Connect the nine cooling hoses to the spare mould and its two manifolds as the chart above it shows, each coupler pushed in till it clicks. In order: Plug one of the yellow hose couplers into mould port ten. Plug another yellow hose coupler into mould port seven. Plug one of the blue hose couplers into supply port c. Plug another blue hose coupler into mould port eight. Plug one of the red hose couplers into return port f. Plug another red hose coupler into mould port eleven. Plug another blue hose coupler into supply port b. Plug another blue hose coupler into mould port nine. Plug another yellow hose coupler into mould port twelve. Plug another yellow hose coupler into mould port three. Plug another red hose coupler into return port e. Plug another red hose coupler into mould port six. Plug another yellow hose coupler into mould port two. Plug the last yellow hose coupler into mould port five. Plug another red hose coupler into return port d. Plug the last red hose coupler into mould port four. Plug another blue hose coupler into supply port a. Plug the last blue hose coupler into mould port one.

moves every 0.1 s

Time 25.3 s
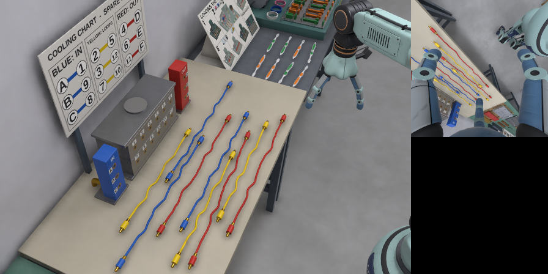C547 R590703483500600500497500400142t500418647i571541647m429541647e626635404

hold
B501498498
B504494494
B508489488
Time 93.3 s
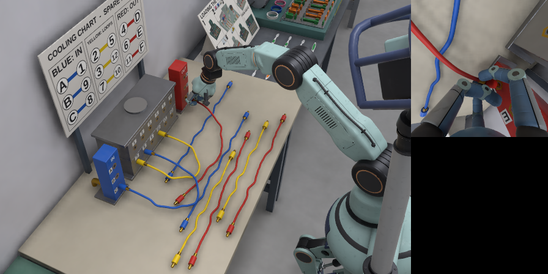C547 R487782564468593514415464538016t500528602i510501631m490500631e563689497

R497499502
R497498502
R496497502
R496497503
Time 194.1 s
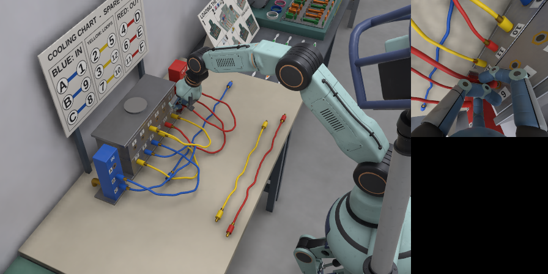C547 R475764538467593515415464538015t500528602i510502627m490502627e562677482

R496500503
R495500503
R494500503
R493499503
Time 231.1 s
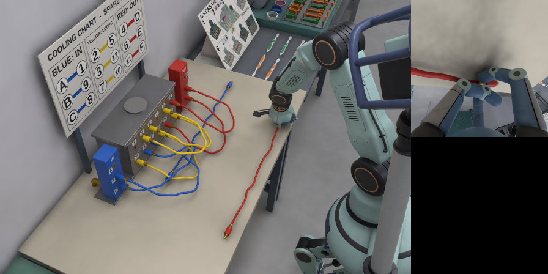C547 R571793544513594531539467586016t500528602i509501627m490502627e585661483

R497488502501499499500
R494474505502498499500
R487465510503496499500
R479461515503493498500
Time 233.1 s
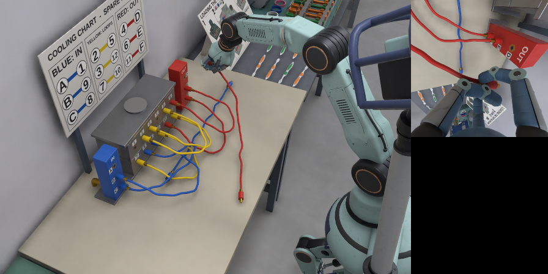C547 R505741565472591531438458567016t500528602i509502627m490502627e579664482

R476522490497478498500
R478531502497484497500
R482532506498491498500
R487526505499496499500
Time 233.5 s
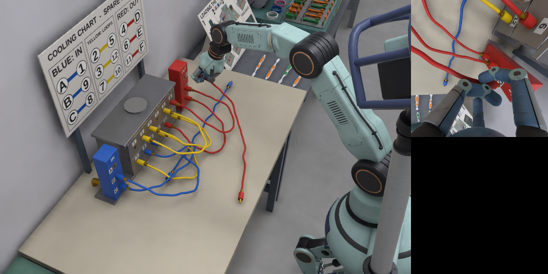C547 R494754561469593518419464547015t500528602i509502627m490502627e572673489

R493514502
hold
hold
hold
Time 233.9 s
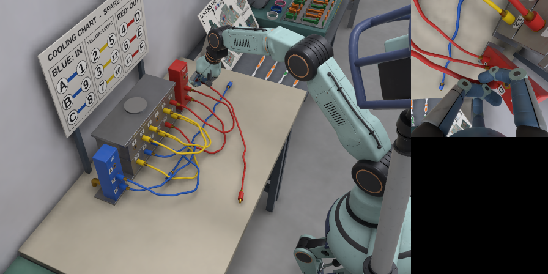C547 R492757562469593517419464546016t500528602i509502627m490502627e570676490

R494498498
R489497496
R489498497
R492499500
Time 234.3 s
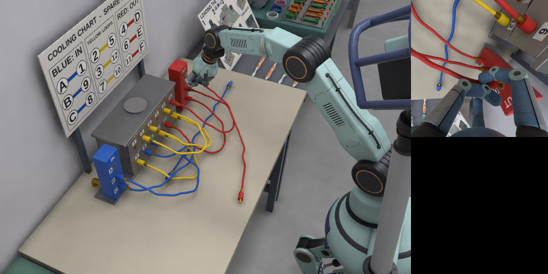C547 R489756561469593518419464546015t500528602i509502627m490502627e568677490

R496499500
hold
hold
hold
R499500501
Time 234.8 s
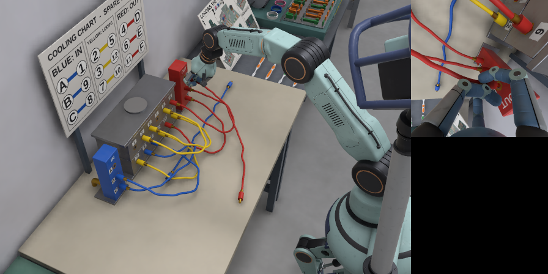C547 R488756561469593518419464546016t500528602i509502627m490502627e568678490

R499501503
R499502504
R498502504
R497502504
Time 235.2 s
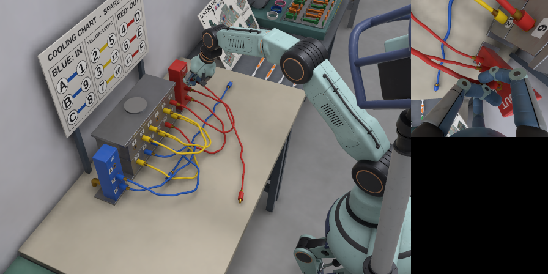C547 R487757562469593517419464546016t500528602i509502627m490502627e567679491

R497501503
R497500502
R497500502
R497499503
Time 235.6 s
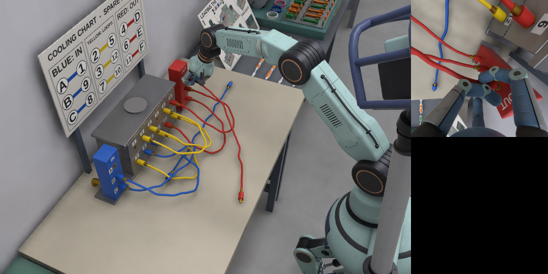C547 R486757563469593517419464546016t500528602i509501627m490501627e566681492

R497499503
R498500504500499500500
R497500504
R496500504500499500500
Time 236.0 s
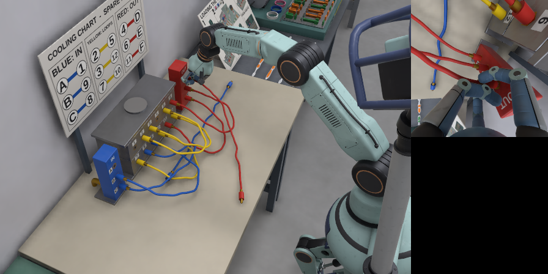C547 R485757564468593517418464545015t500528602i509501627m490501627e566683493

R494500503500499500500
R493500504
R492500504
R491500504
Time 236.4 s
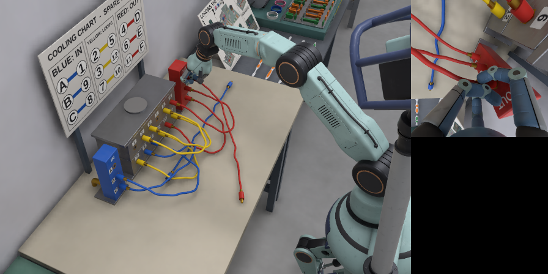C547 R484757565468593517418464544015t500528602i509498625m490499625e565685495

R490500504
R491500504
R500500500
hold
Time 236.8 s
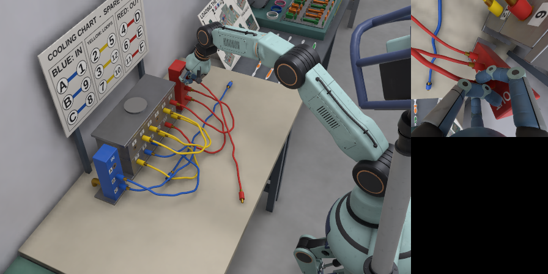C547 R483757566468593517418464544016t500528602i509498625m490498625e564685495

hold
hold
hold
hold
R502500498
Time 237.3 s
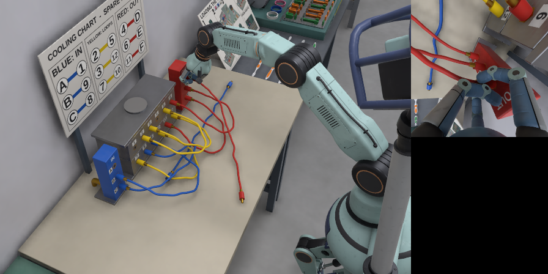C547 R483757566468593517418464544015t500528602i509498625m490499625e564685495

R506500496
R506500497
hold
hold
hold
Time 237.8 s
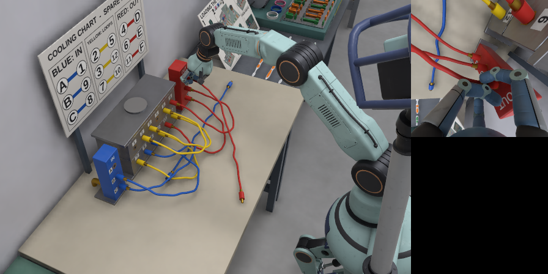C547 R485757565468593517418464544016t500528602i509503628m490504627e565683494

Ri512507504m488507504
Ri516510510m485510510
Ri516511509m484511509
Ri507505507m494505507
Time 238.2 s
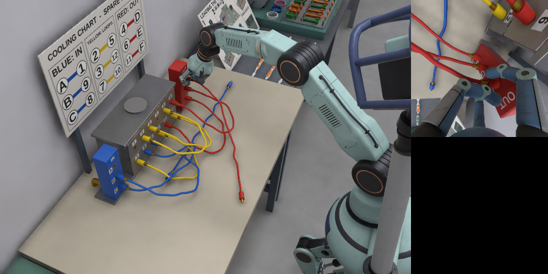C547 R485757564468593517418464544036t500528602i522512635m478512635e566683494

Ri496499504m504498504
Rt500500499i491495503m509495503
Ri492496503m508495503
Ri496498503m504498503
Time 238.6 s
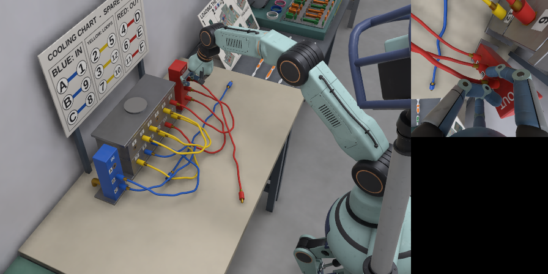C547 R485757565468593517418464544029t500528601i517510640m482510640e566683494

Ri500500504m500500504
Ri502501504m498501504
Rt500500501i503502504m497502504
hold
R501498498t500490512i512507498m488507498
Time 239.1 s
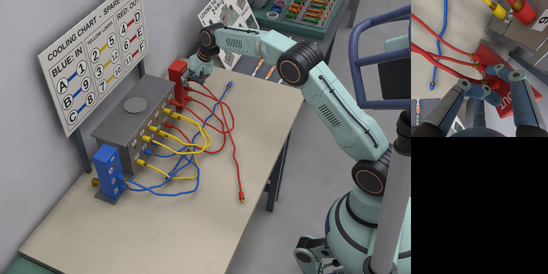C547 R485757564468593517418464544033t500528602i520512646m480512646e566683494

R510488486500498500500t500463528i508505487m492505487
R519479473500494500500t500455528
R525480459500485500500i500500491m500500491
R526488449500476499500i495496497m505496497
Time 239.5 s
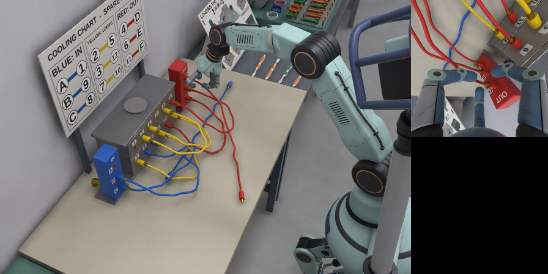C547 R494750551466593512412464530034t500484632i526515633m474515633e573670486

R525495447499471499500t500493502i490493499m510494499
R523499449499470499500t500494500i493496499m507496499
R522501451499469499500t500501500i495497499m505497499
R520502452499469499500t500504499i499500499m501499499
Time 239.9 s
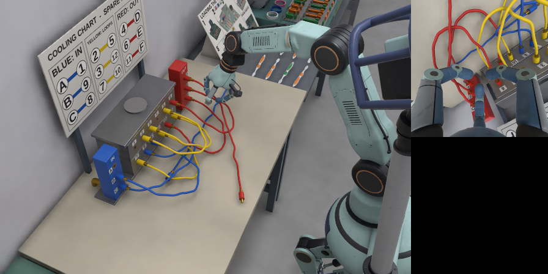C547 R503750531464593499407464494025t500479632i518510633m482510633e582658475

R518503454499469499500t500510496i492496494m508496494
R517504455499469499500t500501499i496498498m504498498
R517505456499470499500t500506496i487493493m513493493
R517507456499469499500t500500501i499499501m501499501
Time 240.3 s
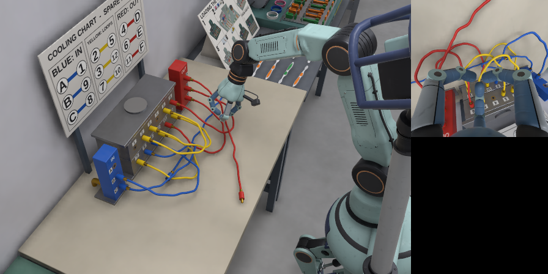C547 R512752508470594482421465449007t500487629i509506628m491506628e587654468

R517508456500469499500t500497503i504502504m496502504
R516508455500469499500
R516510454499469499500t500496502
R516512454499470499500
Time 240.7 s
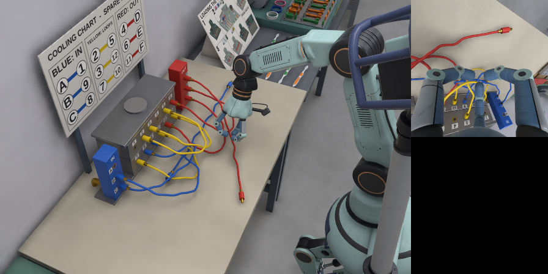C547 R520756488483594471452466419018t500482633i515509633m485509633e590651463

R516516453499470500500
R516520454500470500500
R515527457500472499500
R513532463500476499500
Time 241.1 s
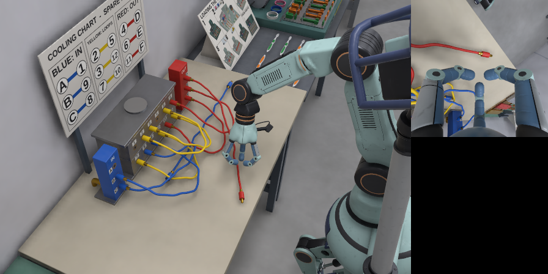C547 R527764471495594467486466407019t500482633i515509633m485509633e589651459

R509534475499482500500
R505531485499488500500
R502519494
hold
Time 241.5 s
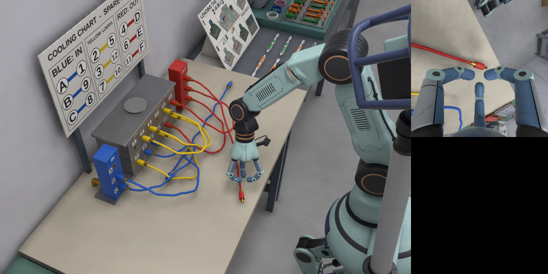C547 R530777463502594466504466406019t500482633i515509633m485509633e582654460

hold
hold
Rt500504504
Rt500513504
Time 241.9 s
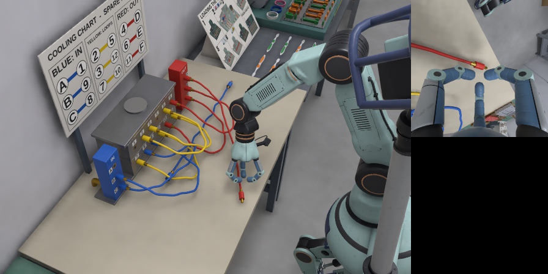C547 R530776463502594466504466406018t500484635i515509633m485509633e582654460

Rt500519496
Rt500524485
Rt500524482
Rt500521480
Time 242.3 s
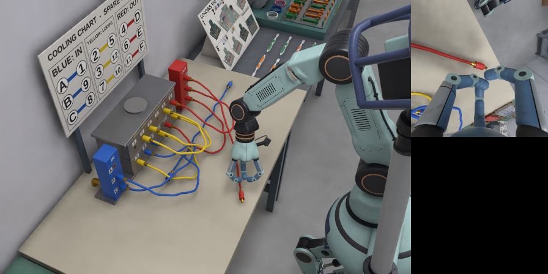C547 R530776463502594466504466406013t500509623i515509633m485509633e582654460

Rt500518480
Rt500512484
hold
hold
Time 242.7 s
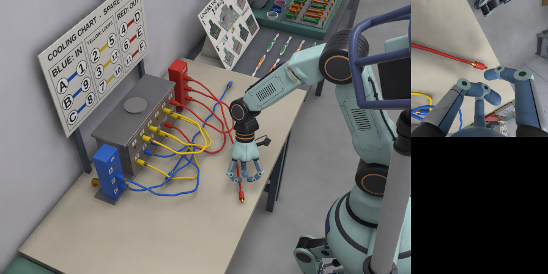C547 R530776463502594466504466406025t500527603i515509633m485509633e582654460

R497511501
R495521502501500500500
R495525502
R497524501
